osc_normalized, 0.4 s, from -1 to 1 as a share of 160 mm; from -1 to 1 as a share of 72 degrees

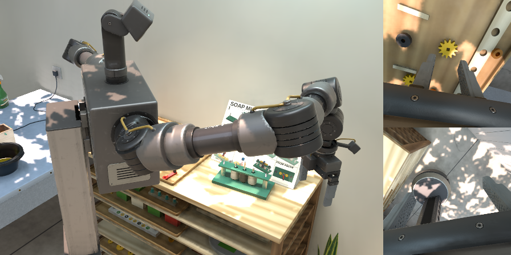R 532 -353 373, 0 0 -100, 0 -100 0, 110. L 149 653 100, 0 0 -100, -72 -69 0, 38. Base. Camera -66 -1075 1029, 27 84 -47, 95 -30 2

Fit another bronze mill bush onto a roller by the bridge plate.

[0.000, 0.000, 0.000, 0.000, 0.000, 0.000, -1.00, -0.381, 0.414, -0.096, 0.000, 0.000, 0.000, 0.31, 0.000, 0.000, 0.000]
